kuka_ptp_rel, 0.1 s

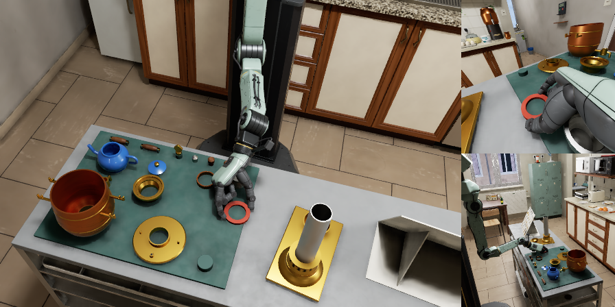R joints -19 -4 100 -28 -47 89, 622 139 24, 51 44 -74, 69 -72 4, 47, tips 19 12 149, 20 102 150, 8 54 76, -14 52 67. Torso joints 691. Base. Camera 1274 298 1093, -61 -18 -77, -33 94 4

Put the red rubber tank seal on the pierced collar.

PTP_REL {A1 -0.04, A2 0.10, A3 0.09, A4 0.05, A5 -0.19, A6 -0.08}
GRIP(31.9)
